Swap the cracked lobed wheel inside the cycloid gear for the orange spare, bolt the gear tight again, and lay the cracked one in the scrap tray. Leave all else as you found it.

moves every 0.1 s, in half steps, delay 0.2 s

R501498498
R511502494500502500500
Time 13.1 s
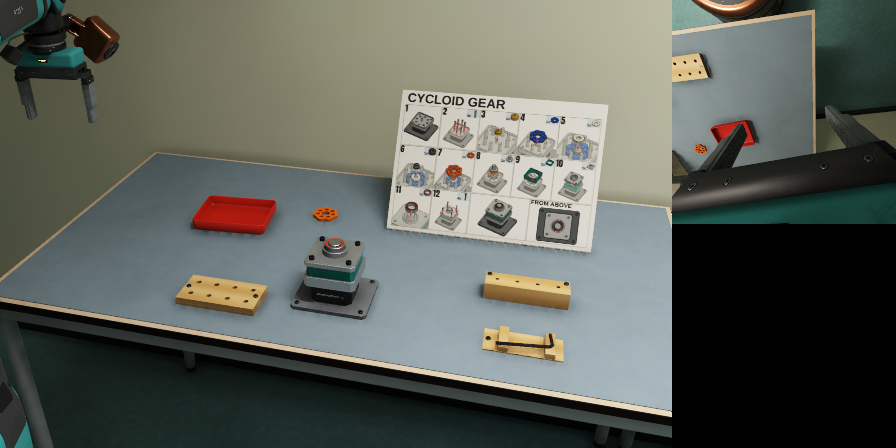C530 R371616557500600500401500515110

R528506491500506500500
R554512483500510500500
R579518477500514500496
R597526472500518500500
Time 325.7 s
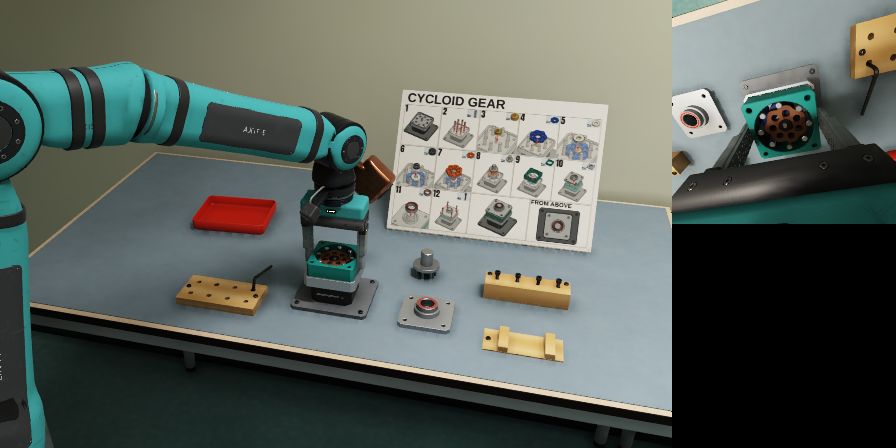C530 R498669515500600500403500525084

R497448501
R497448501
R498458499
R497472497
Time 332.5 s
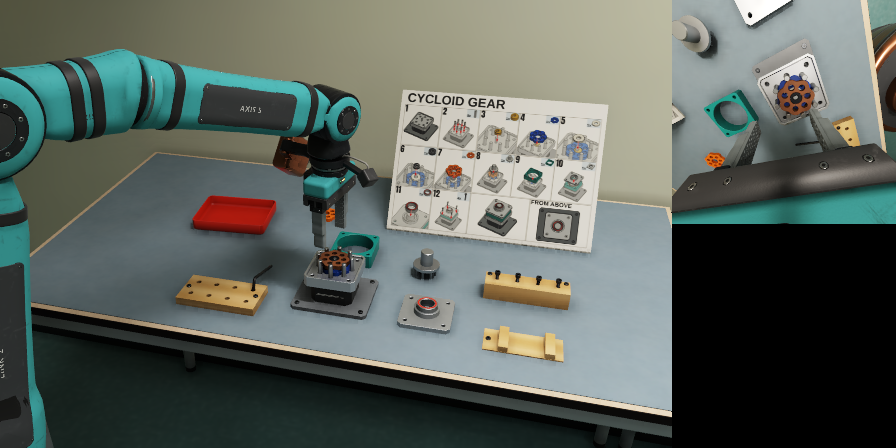C530 R496660522500600501458500409069

R496508480
hold
R497498497500498500500
hold
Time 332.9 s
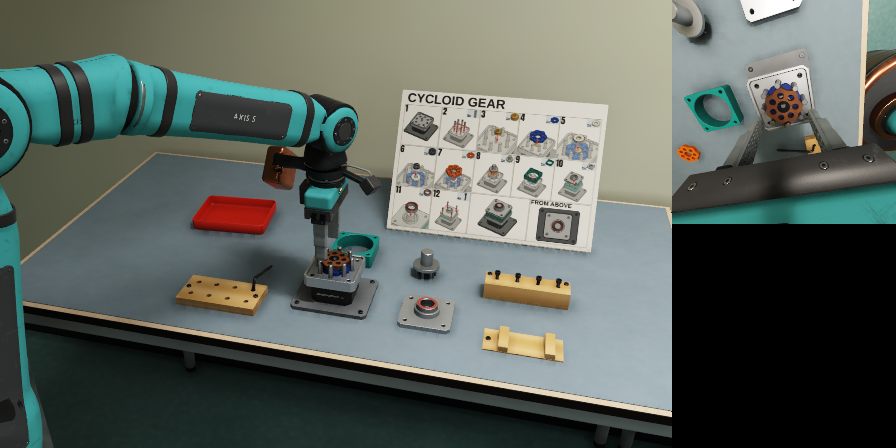C530 R495662517500600500474500403066

hold
hold
R498500499501500498504
R498506499501500498508
R497512497
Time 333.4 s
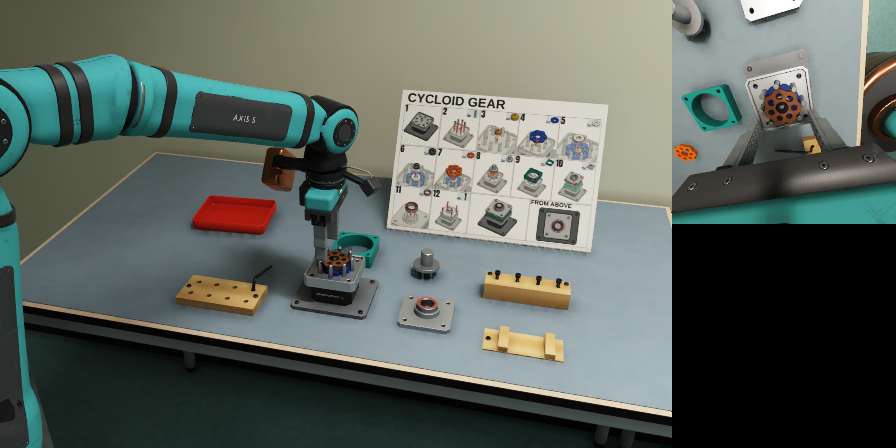C530 R495662516499600500475500403066

R497516497500500500500
R499518497
R500520500
R498518499
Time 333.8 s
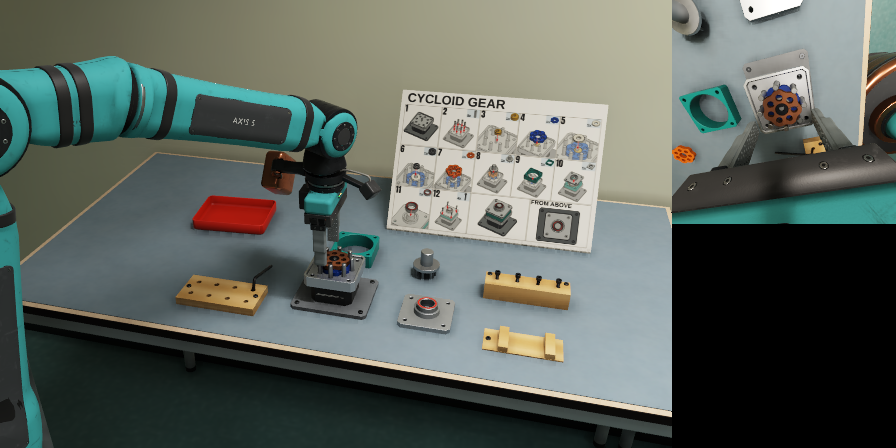C530 R495664516500600500475500403074

R496514498
hold
hold
hold
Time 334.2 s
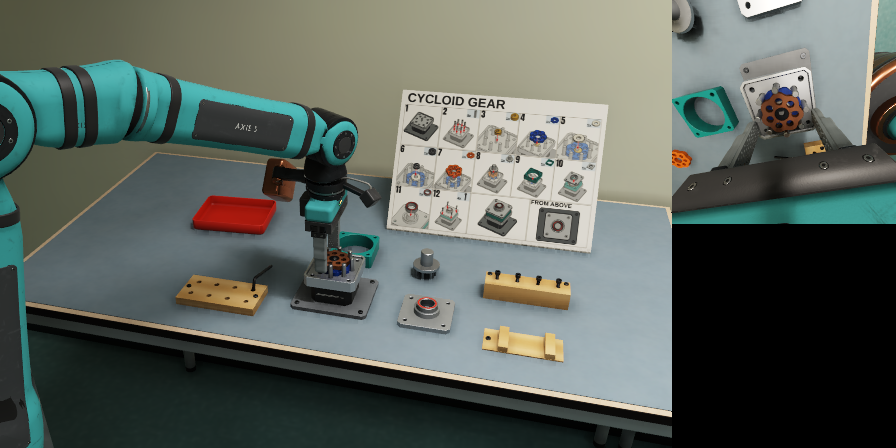C530 R495668516500600500475500403074

hold
R498498499
R498500499500500500471
hold
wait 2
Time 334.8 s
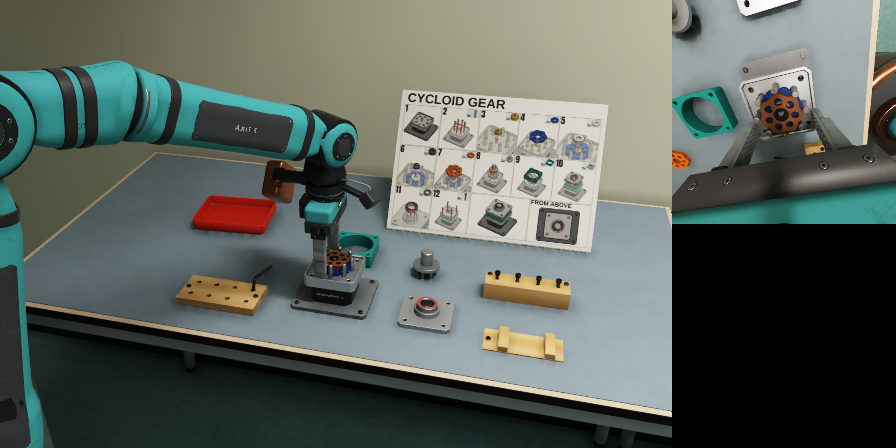C530 R495668516500600500475500403064

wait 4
R498496499
R498494499
R499490497
R497488497
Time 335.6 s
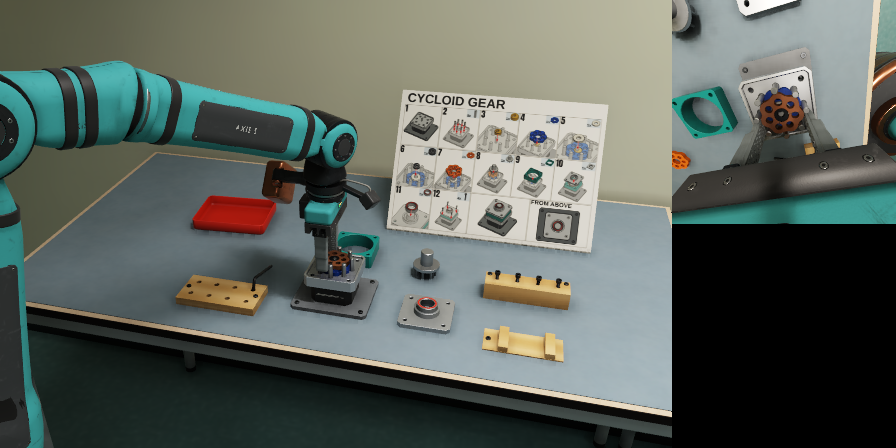C530 R495669516500600500475500403054

R497486497
R497486497
R498486499
R498484499
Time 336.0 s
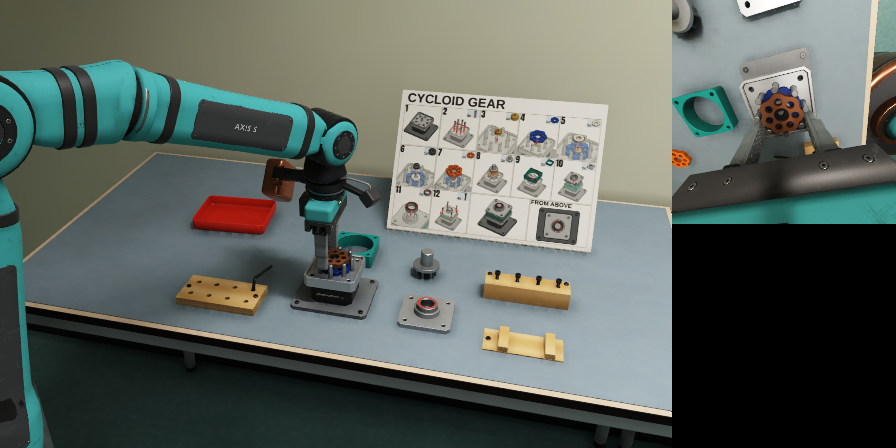C530 R495667516500600500475500403054

R498482499
R498478499
R498480499
R498482499
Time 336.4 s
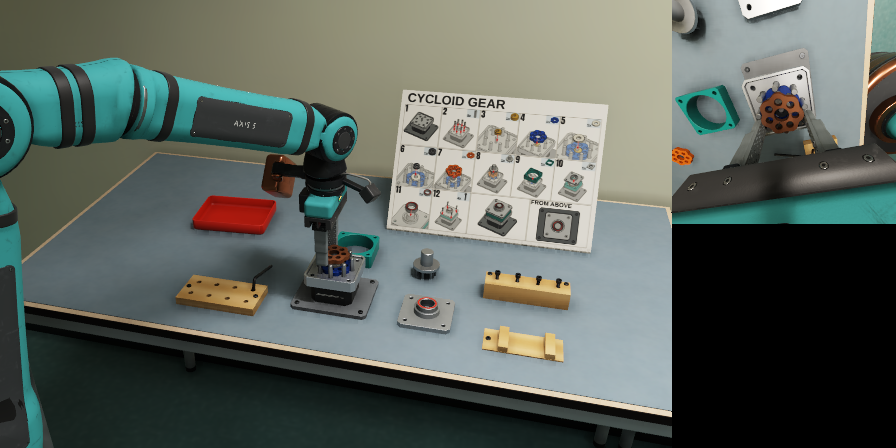C530 R495665516500600500475500403054

R498488499
hold
hold
hold
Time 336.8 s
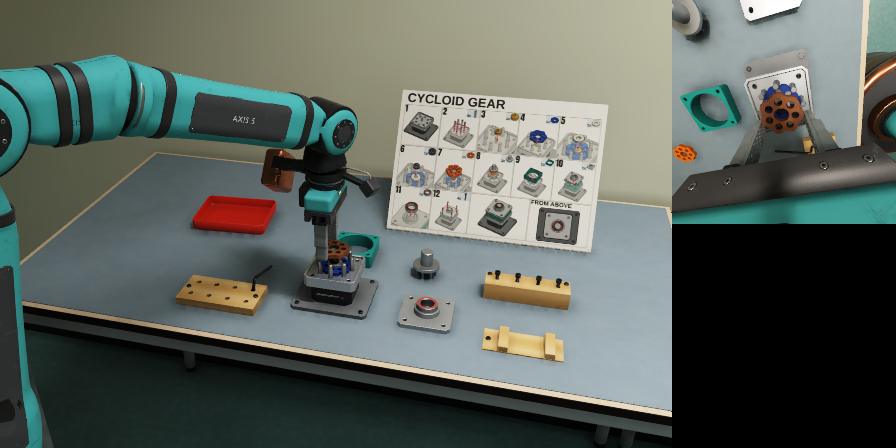C530 R495663516500600500475500403054

R490492511500502500500
R482488525500506500500
R471482544500510500500
R461480557500512500500
R447484572500522500500
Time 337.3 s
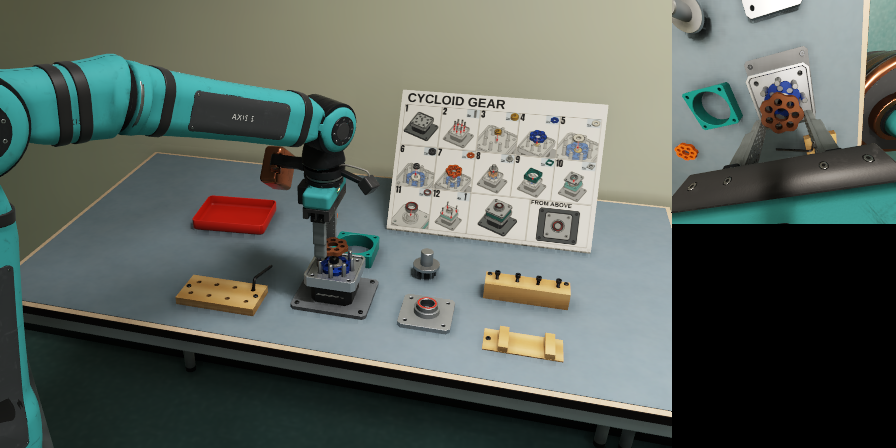C530 R494662518500600500474500404054

R436490585500530500500
R428500594502538501500
R423506601502542501500
R422510603503544499500
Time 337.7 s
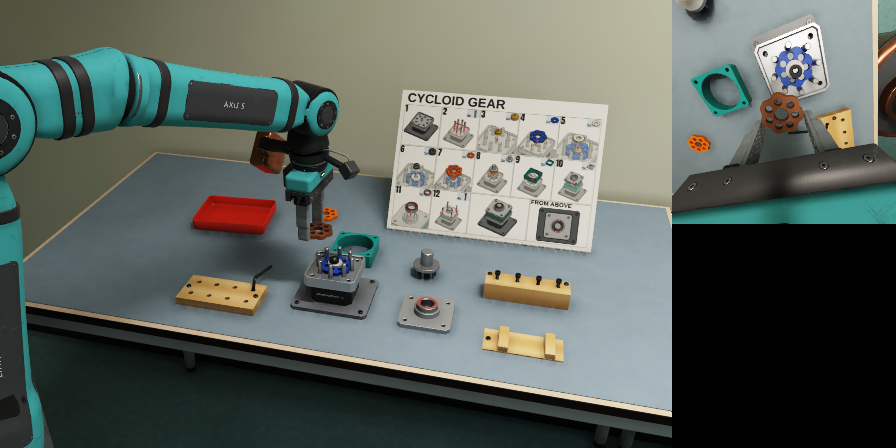C530 R486659529500600499463499407054

R421510604503546499500
R419510604502546501500
R419508604502546501500
R417508603502546501500
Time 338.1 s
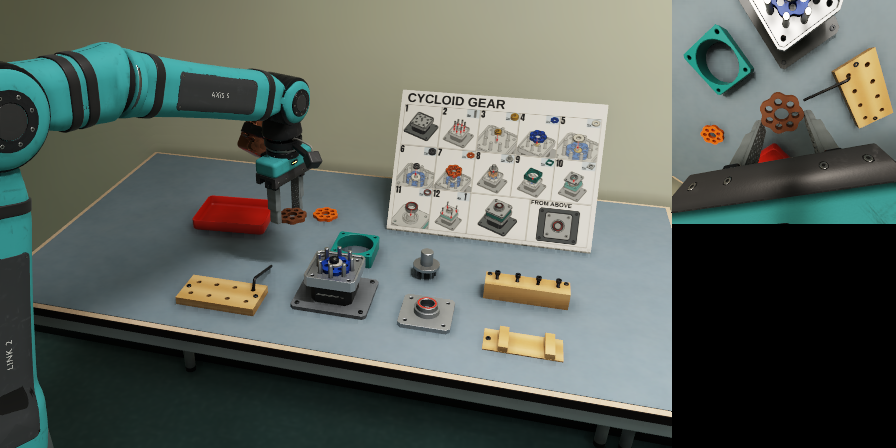C530 R473661547500600500440500420054

R418510601502546501500
R418510601502546501500
R421512600500544500500
R430522589500536500500
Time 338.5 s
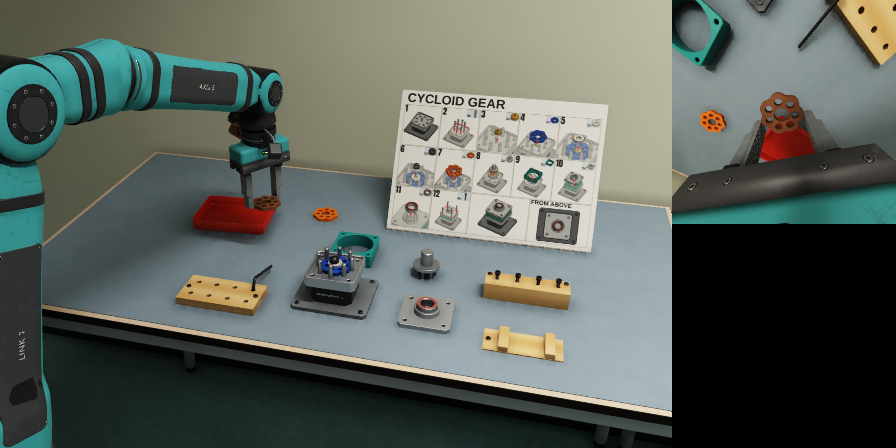C530 R460663564500600500421500439054

R443536575500528500500
R454550560502522501500
R464558549502516501500
R471560539502512501500
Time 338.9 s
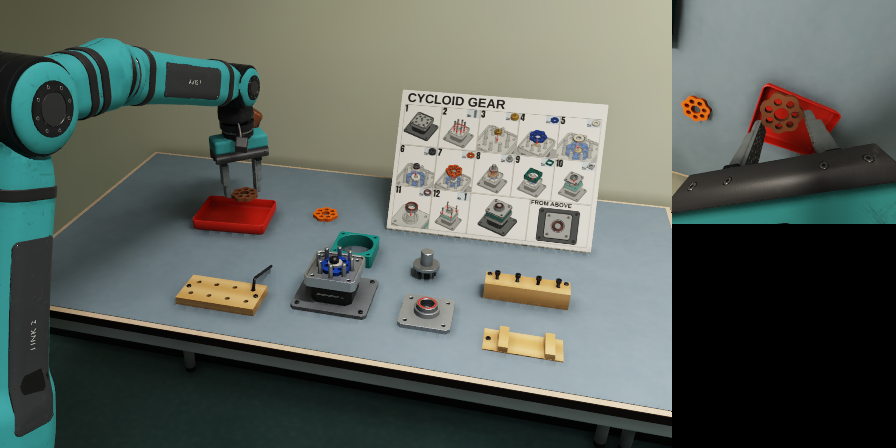C530 R448667580500600499409500458054

R477558531503508499500
R484552519501506498500
R492546507
R497536501
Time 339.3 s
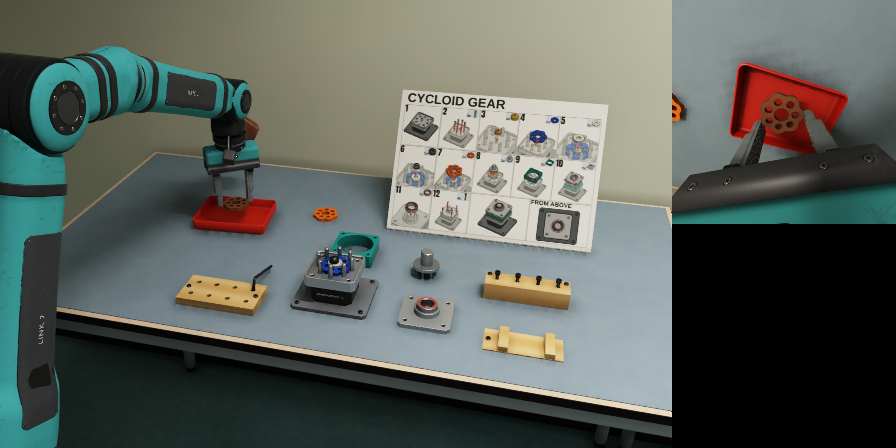C530 R442677588500600500406500466054

R498526499
R498516499
R496510498
hold
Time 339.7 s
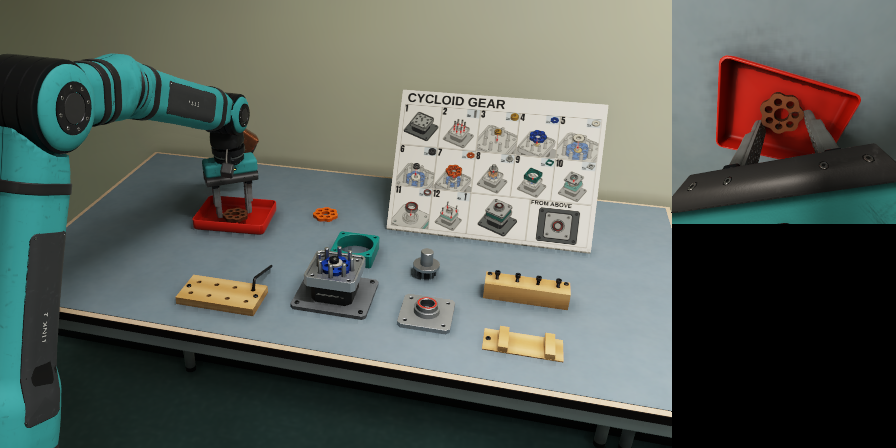C530 R442684589500600500406500467054

hold
hold
hold
R501498498500500500514
R501498498500500500512
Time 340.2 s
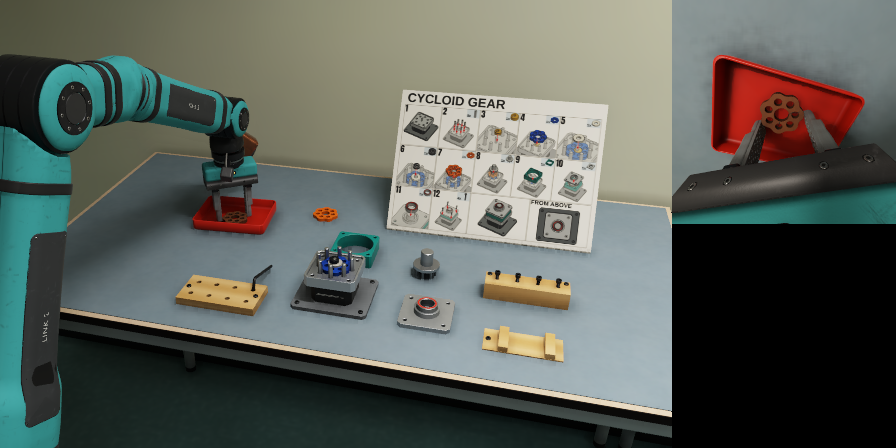C530 R441686589500600500406500467054

hold
hold
hold
hold
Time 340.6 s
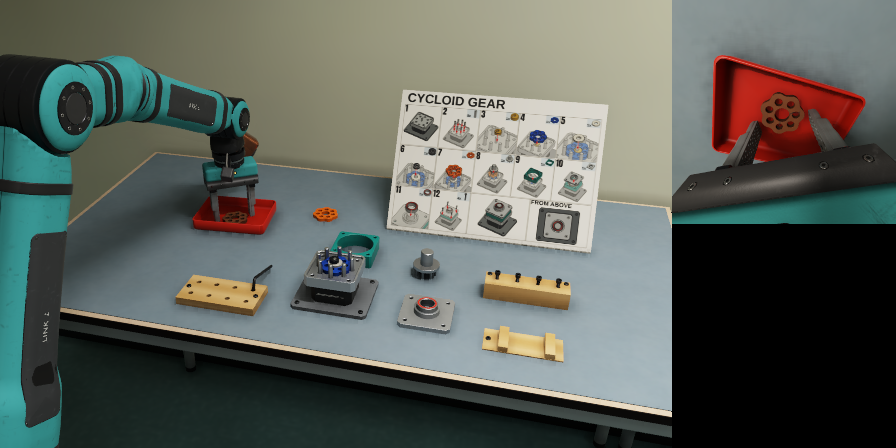C530 R442686589500600500406500467066

R498488499
R498478499
R499462497
R503452497
R529450498
R558458503
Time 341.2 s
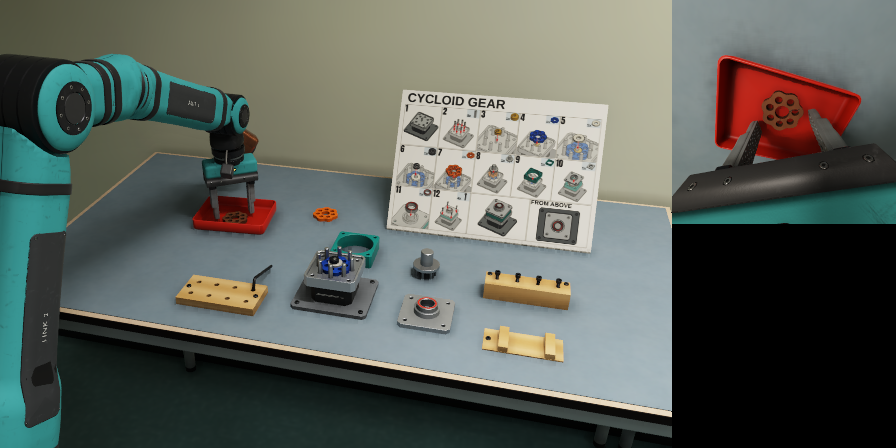C530 R441683589500600500406500467066

R586474509
R602486514
R606496518
R610500520500500500500
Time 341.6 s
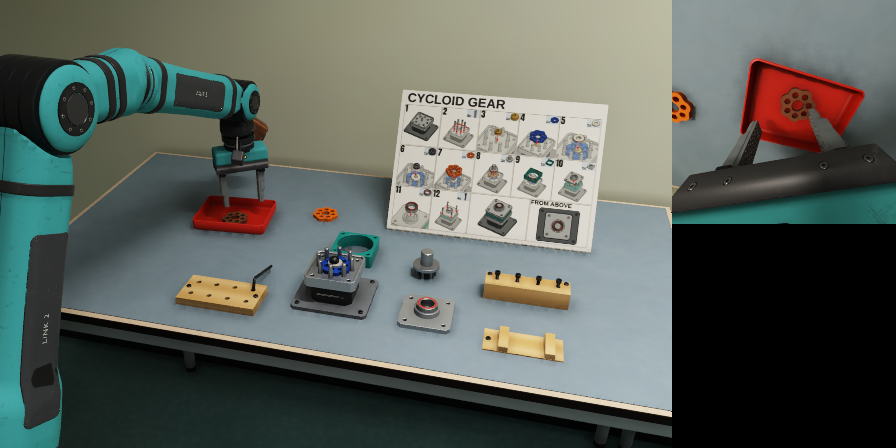C530 R449677589500600500406500467066

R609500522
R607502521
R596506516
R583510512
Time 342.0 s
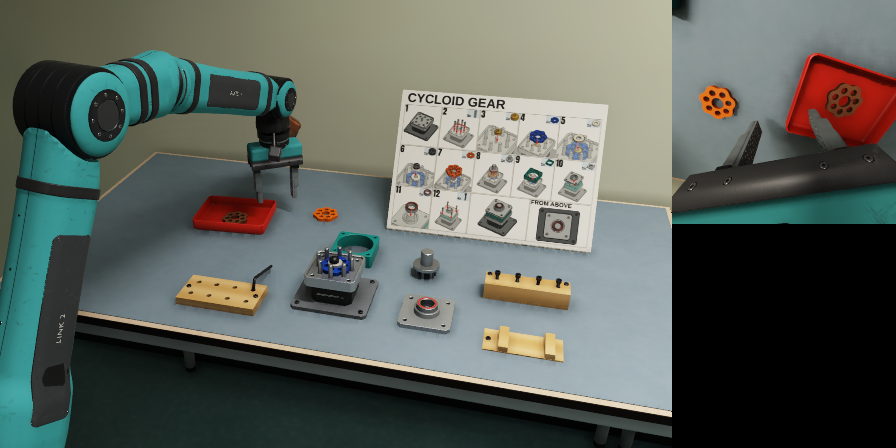C530 R468677593500600500406500467066

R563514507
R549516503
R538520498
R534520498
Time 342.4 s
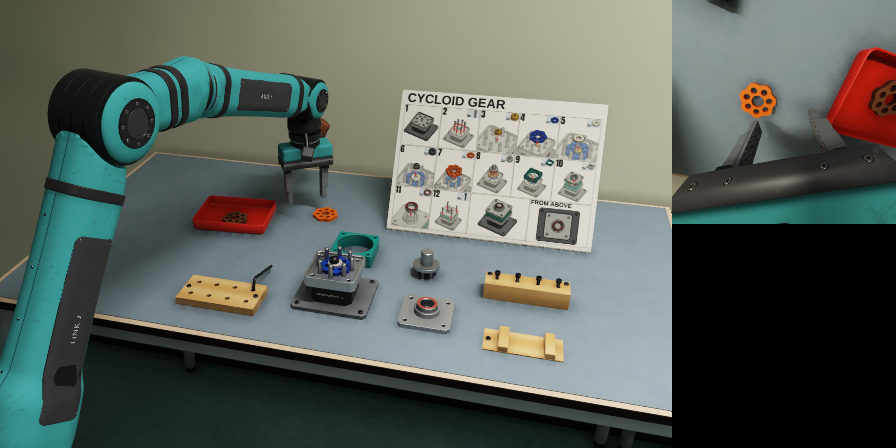C530 R483678596500600500406500467066

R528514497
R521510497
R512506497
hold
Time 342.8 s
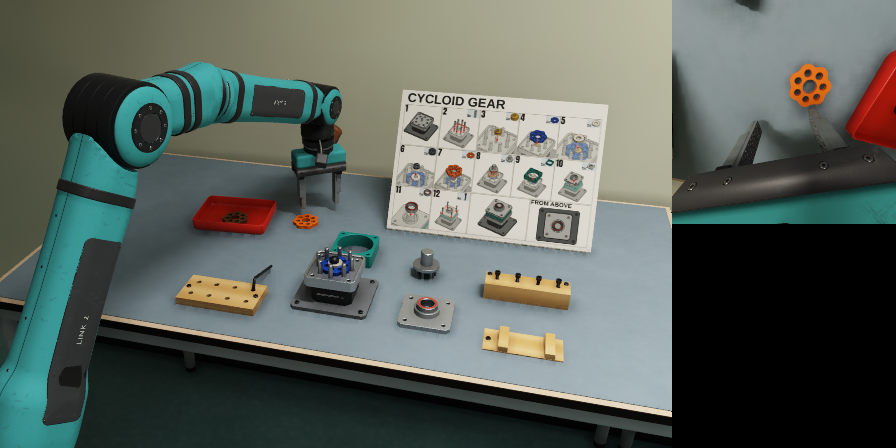C530 R489682596500600500406500467066

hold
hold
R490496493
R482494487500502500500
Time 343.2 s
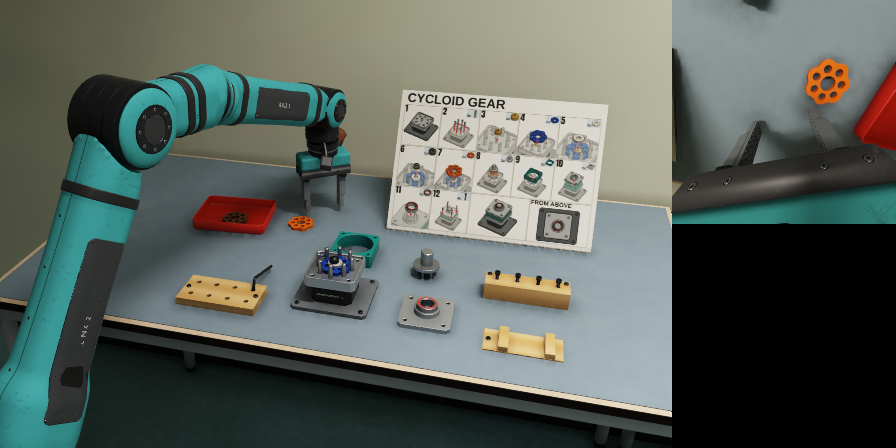C530 R491683596500600500406500467066

R468492479500506500500
R461492471500508500500
R458494467500508500500
R458496467500508500500
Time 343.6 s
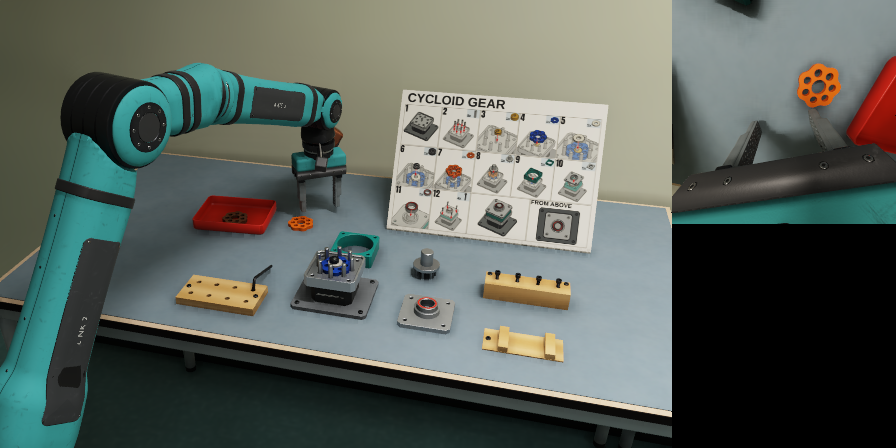C530 R488683593500600500405500469066

R462502467500506500500
R464504468500506500500
R471504473
R476502480500504500500
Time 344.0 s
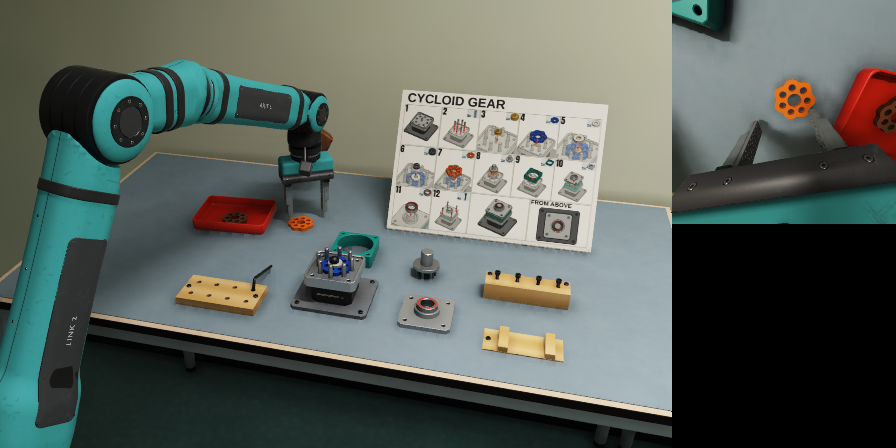C530 R481683588500600500404500473066

R484500488
hold
hold
hold
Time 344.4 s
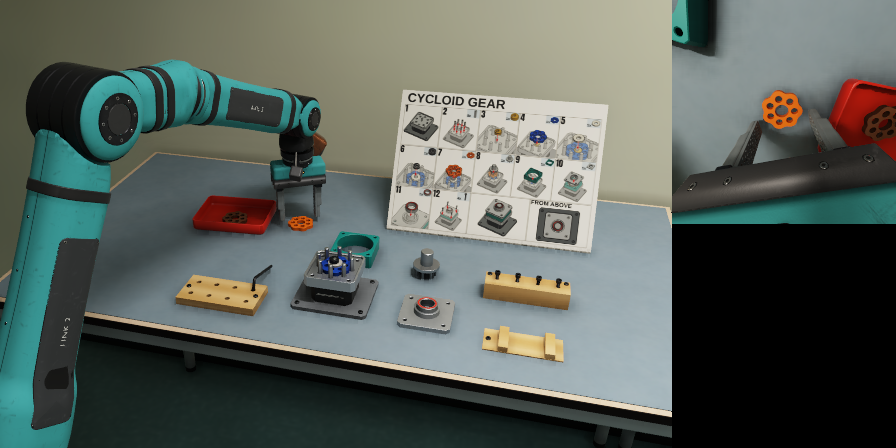C530 R478684585500600500403500475066

R498498499500500500503
R498500499
R498502499500500500497
R500504500500500500493
R501506498
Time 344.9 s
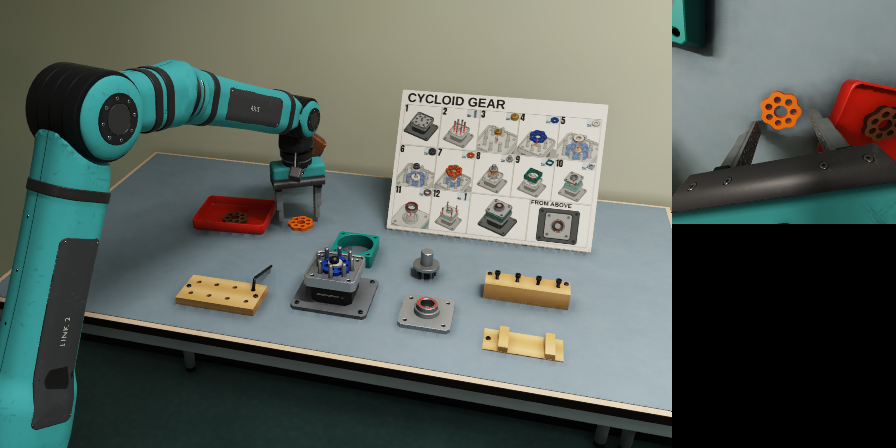C530 R478684585500600500403500475069

R501508498
R500508500
hold
hold
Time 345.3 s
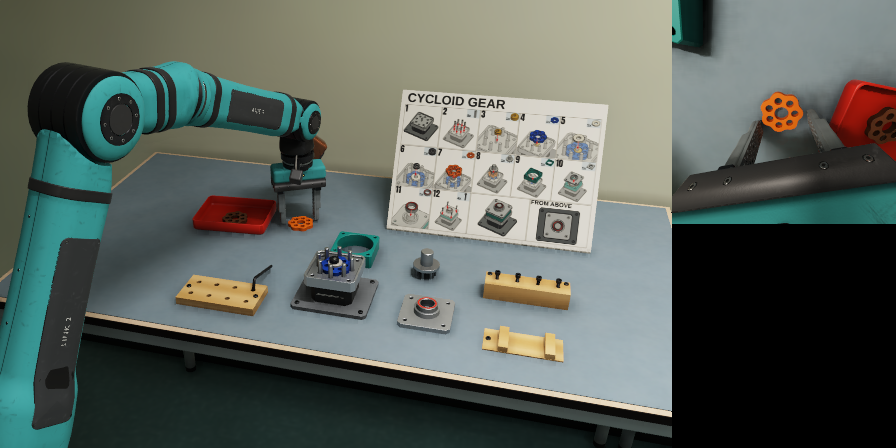C530 R478686585500600500403500475062

R498498499
hold
hold
R498498499501500498483
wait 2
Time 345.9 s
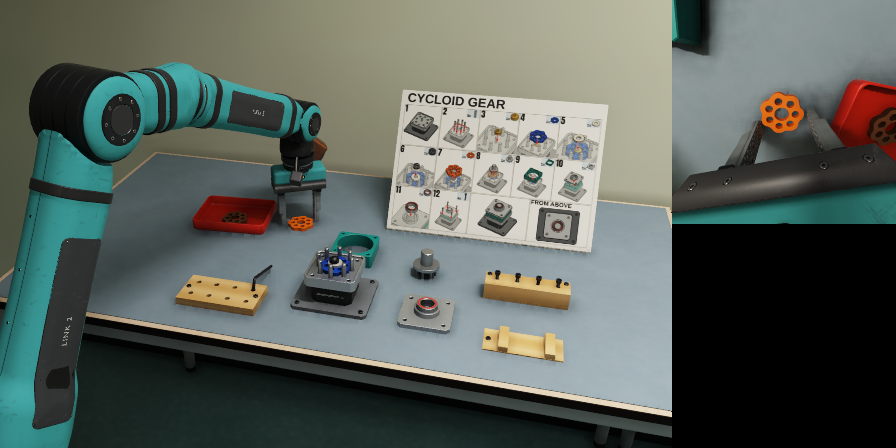C530 R478687585500600500403500475062

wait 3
R498490499
R496482498
R497470497
R499458493500496500500
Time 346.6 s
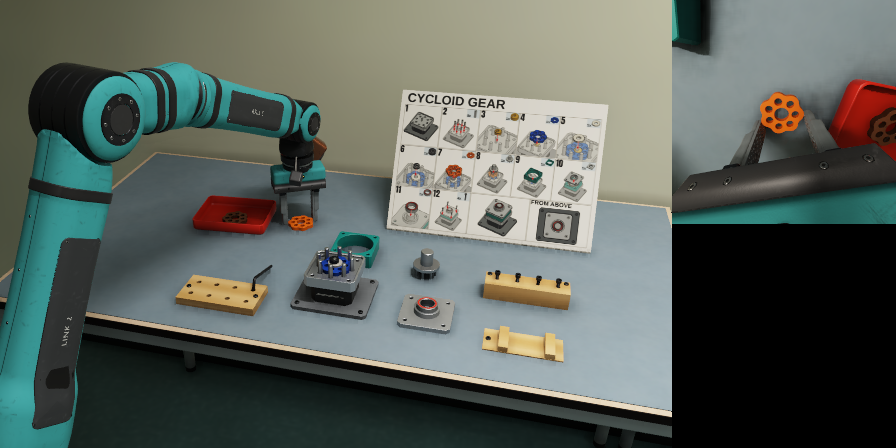C530 R478686585500600500403500475054

R505442476500486500500
R509426456500476500500
R514416440500468500500
R516416432500466500500
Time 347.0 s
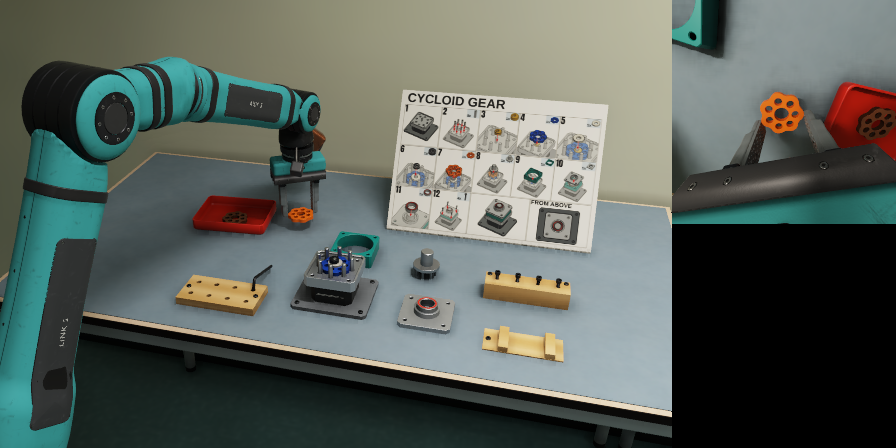C530 R478679583500600500404500471054

R519436425500462500500
R520458419499460502500
R521474411499456502500
R522482409500456500500
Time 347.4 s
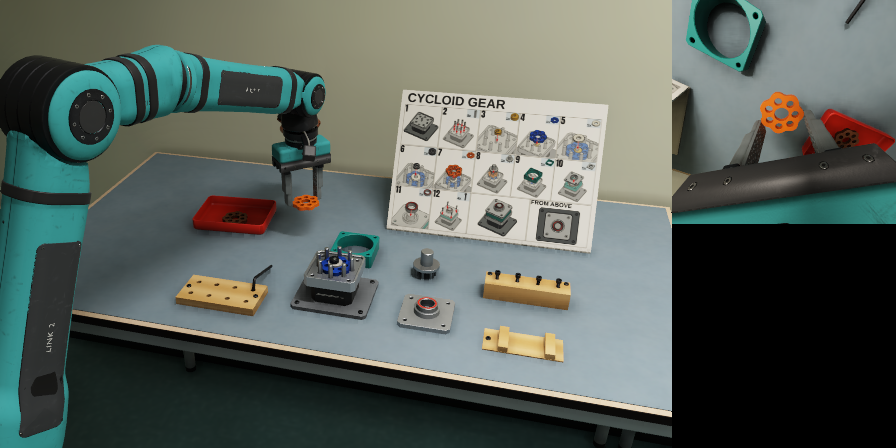C530 R481667572500600500413500452054

R519482405500456500500
R520484404498458499500
R521484402498458499500
R522484404498456499500
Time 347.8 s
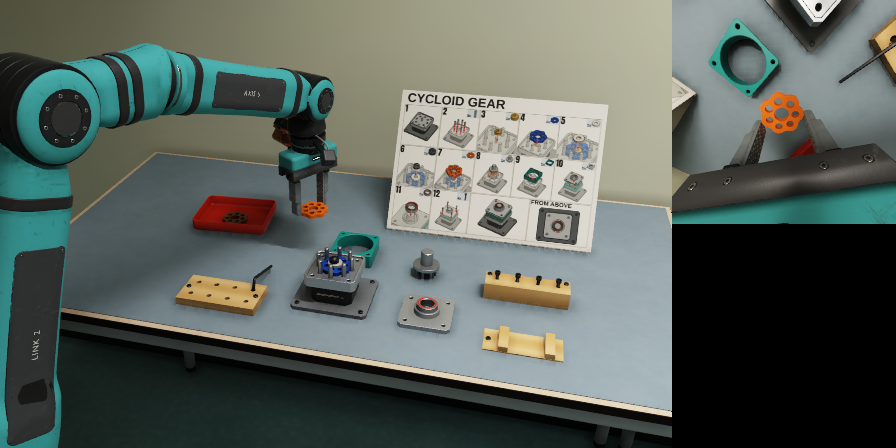C530 R485664557500600501428500431054

R522482404500456500500
R522482404500456500500
R521482406500460500500
R517486411498462499500
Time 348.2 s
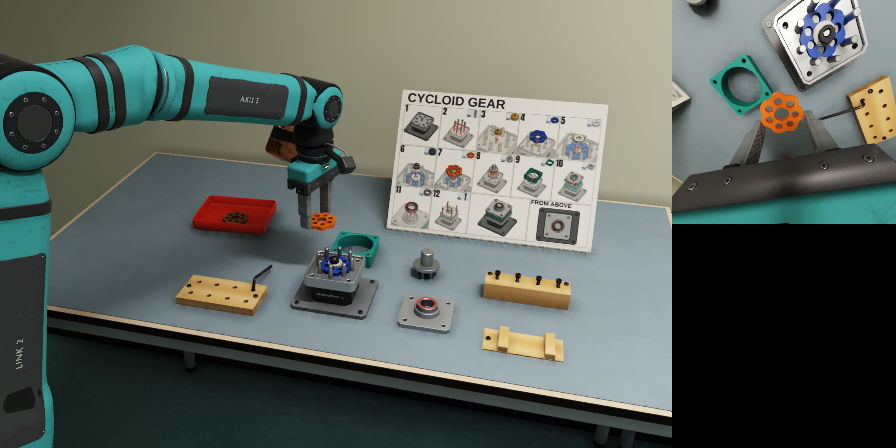C530 R490662540500600500448500414054

R513492424498470499500
R511500434498480499500
R508504444498486499500
R507506446500490500500
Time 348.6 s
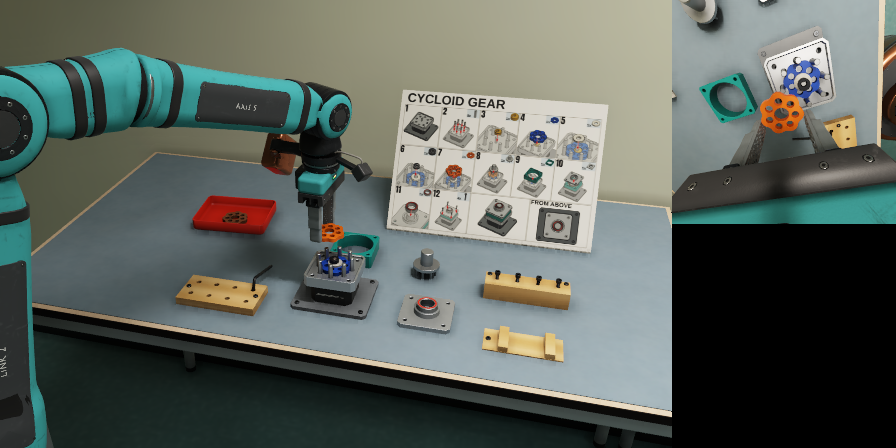C530 R493660526500600500467500405054

R505508456500490500500
R503510466
R500512480
R500510491
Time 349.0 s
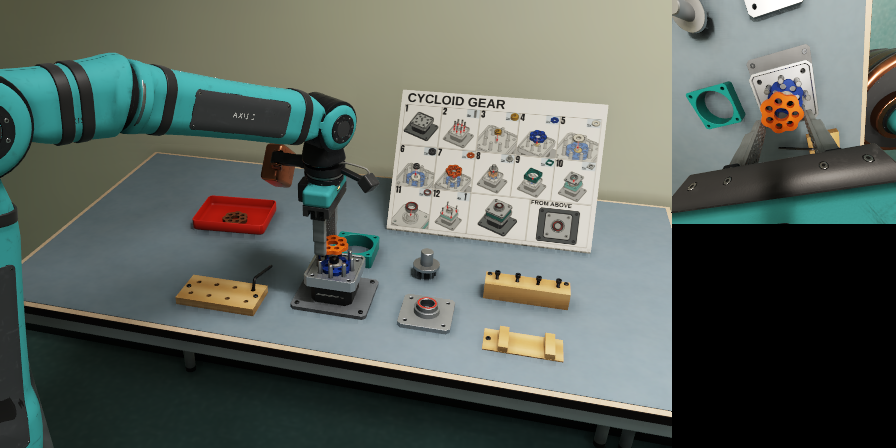C530 R494662518499600500474500404054

hold
hold
hold
hold
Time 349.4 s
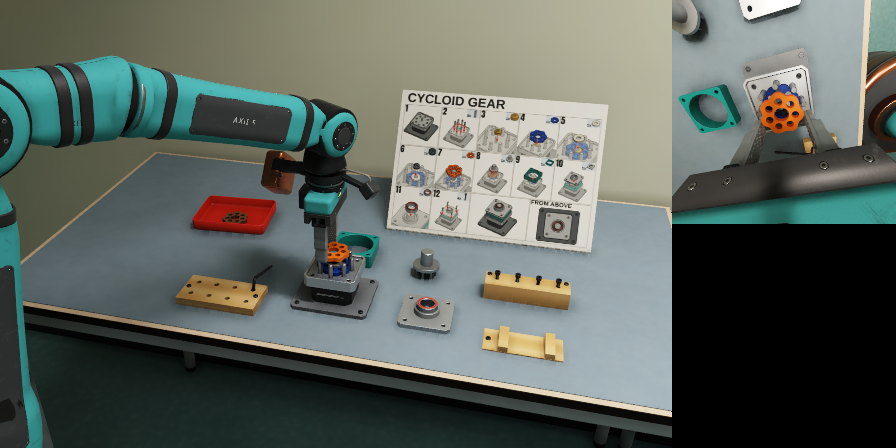C530 R495664516500600500474500403054

R496498498
R496500498
R498502499
R498504499
R498504499
R498504499
R498504499
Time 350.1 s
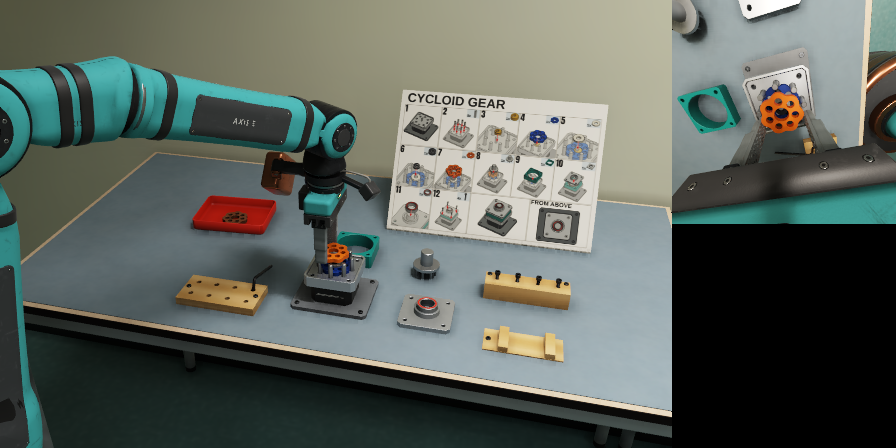C530 R494665516500600500474500403054

hold
hold
hold
R498500499
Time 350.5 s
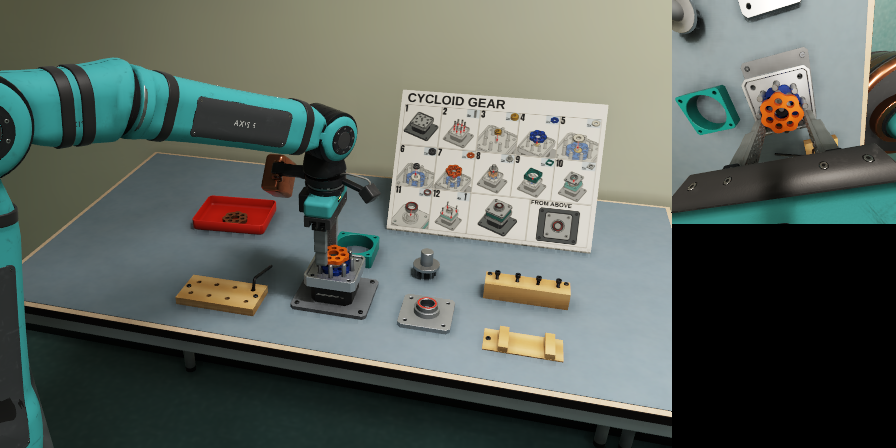C530 R495666517500600500474500403054

R498502499
R498504499
R498504499
R498506499
R498508499
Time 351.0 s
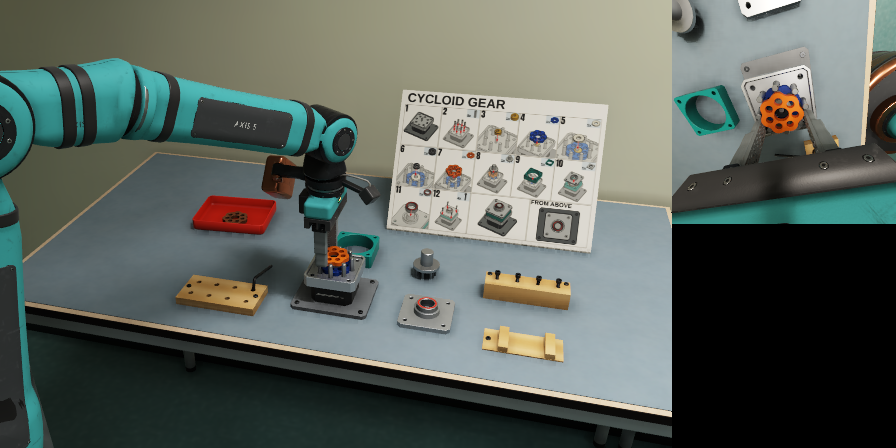C530 R495666517500600500474500403054

R496508498
R496504498
R496502498
hold
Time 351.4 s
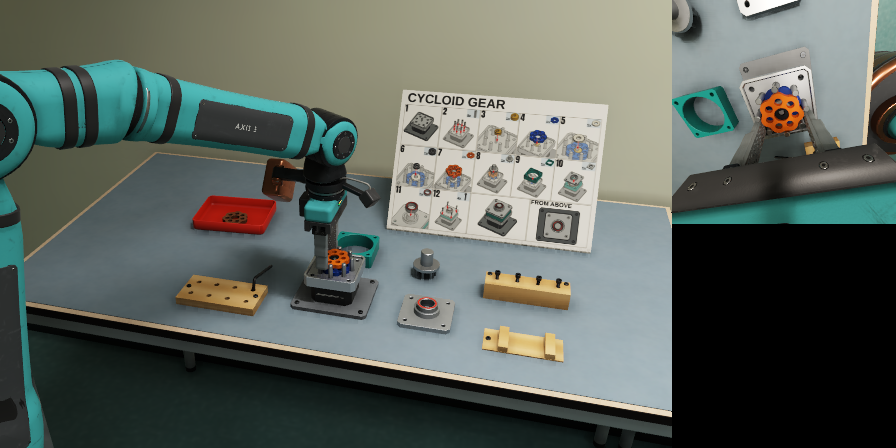C530 R495668517500600500474500403054

hold
R496502498
R498504499
hold
R498506499
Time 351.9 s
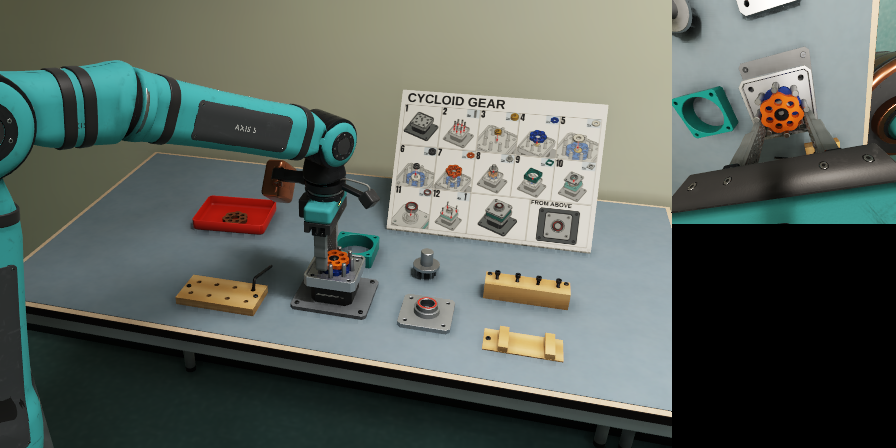C530 R495668516500600500474500403054

hold
hold
hold
R496502498
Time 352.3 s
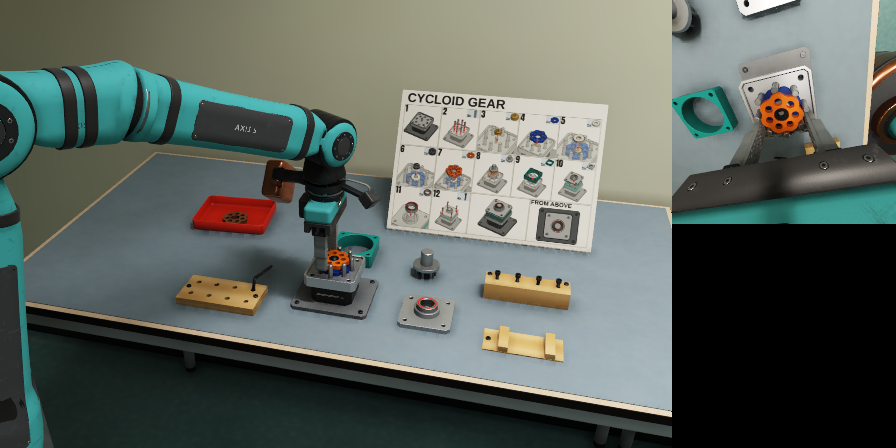C530 R495668516500600500474500403054

R497500497500498500514
R497498497500498500510
hold
hold
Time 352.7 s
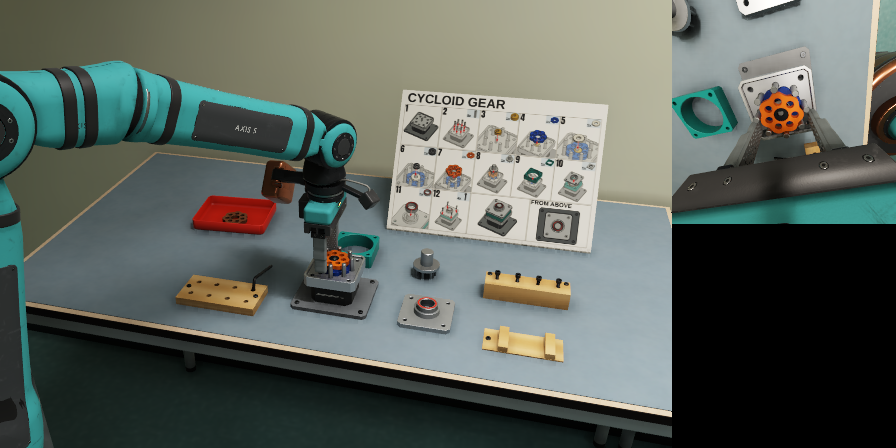C530 R494669516500600500475500403069

hold
R498496499
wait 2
R498484499
R498472499
R498464499
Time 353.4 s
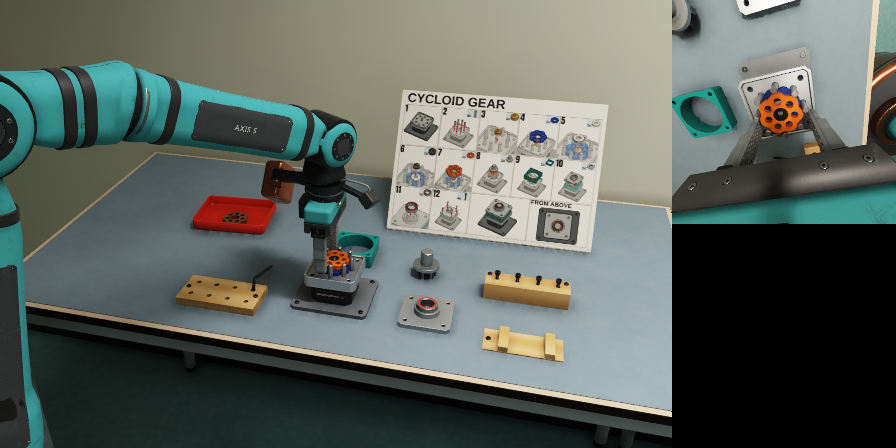C530 R494668516500600500475500403064

R498464499
R496474498
hold
hold
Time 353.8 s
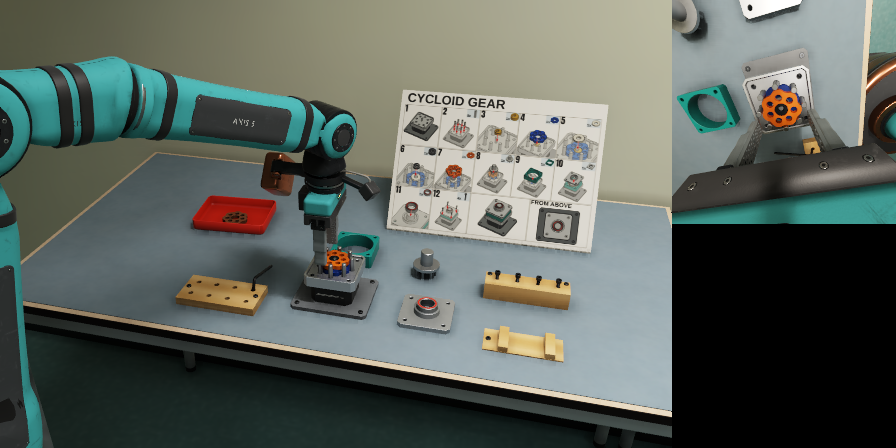C530 R494664516500600500475500403064

hold
hold
R508496502500508500503
R517492506500518500496
R531490510500530500500
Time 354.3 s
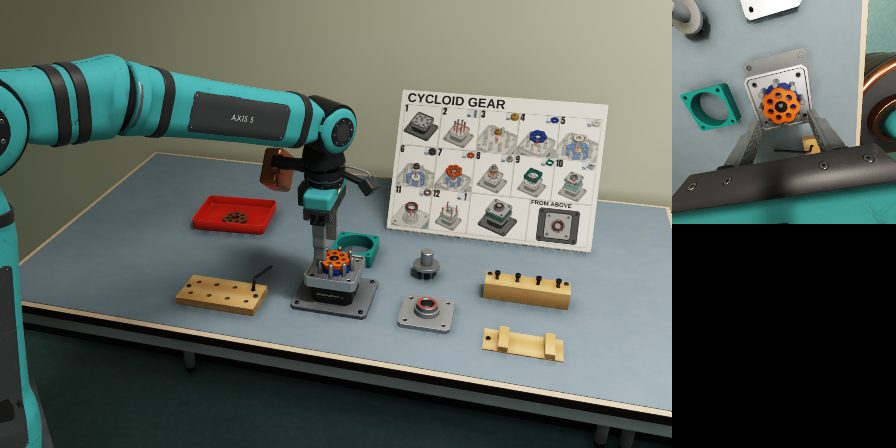C530 R494662516500600500475500403064

R539488511500538500494
R544492514500544500500
R546494515501546498500
R546500515501548498500
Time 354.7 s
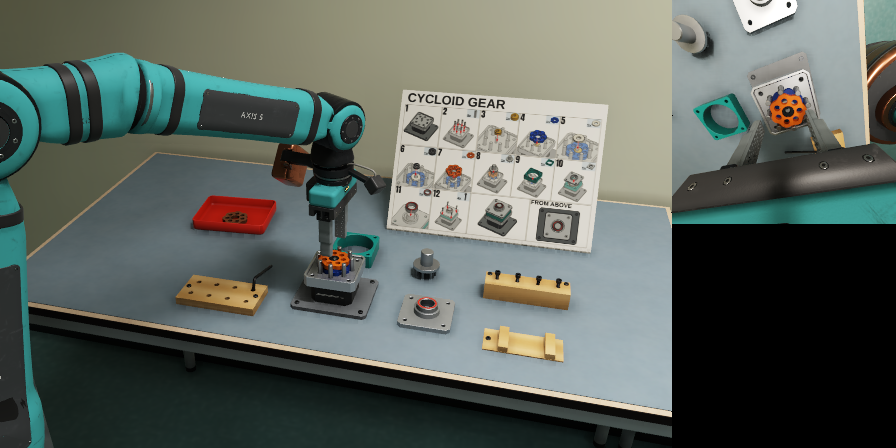C530 R499661518500600500461500408059

R546504515501548498497
R546506515500548500507
R548504516500546500500
R546504515500546500500
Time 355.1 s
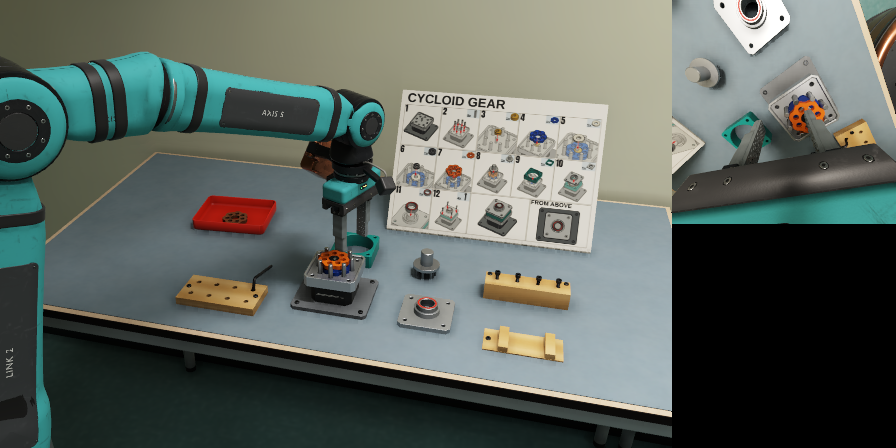C530 R507661521500600500437500422056

R544504514501546498496
R544506514501546498500
R546506515501546498495
R545506517501546498500
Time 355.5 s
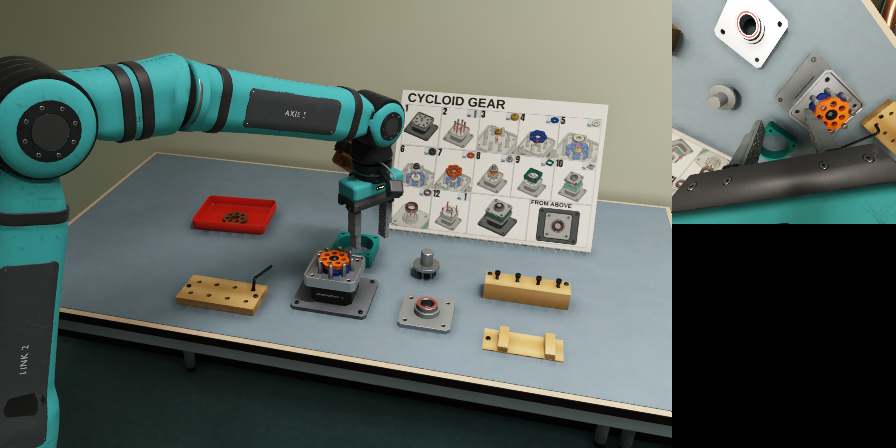C530 R515663523499600500418499442056

R545506517500548500500
R543504516500548500500
R545506517500548500496
R543506516501546498500
